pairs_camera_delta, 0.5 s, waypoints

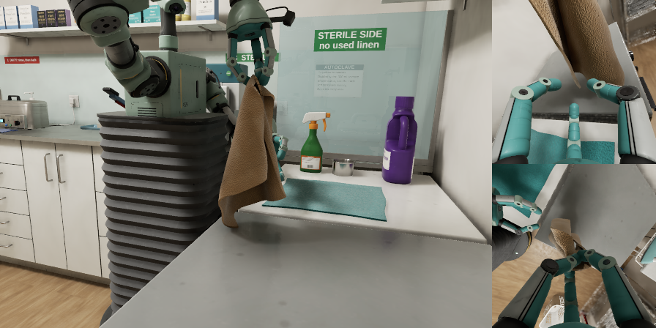R 27 -169 677, 19 98 3, -24 8 -97, 7, tips 0 5 144, 7 9 148, -18 1 143. L 65 5 815, 5 44 -89, -100 0 -6, 46, tips 0 31 147, 27 -15 146, -27 -16 146. Camera 1142, 2 -98 -21

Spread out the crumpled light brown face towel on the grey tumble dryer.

R: position x=+4 y=+0 z=+7 rotation rx=+1.2 ry=+4.1 rz=-0.1 grip=+10 thumb thumb_x=+0 thumb_y=+16 thumb_z=-12 index index_x=-28 index_y=-21 index_z=-24 middle middle_x=+22 middle_y=-4 middle_z=-12 | L: position x=+1 y=+0 z=+0 rotation rx=-0.3 ry=-0.6 rz=+0.0 grip=+1 thumb thumb_x=+0 thumb_y=+0 thumb_z=+0 index index_x=+1 index_y=+0 index_z=+0 middle middle_x=-1 middle_y=+0 middle_z=+0
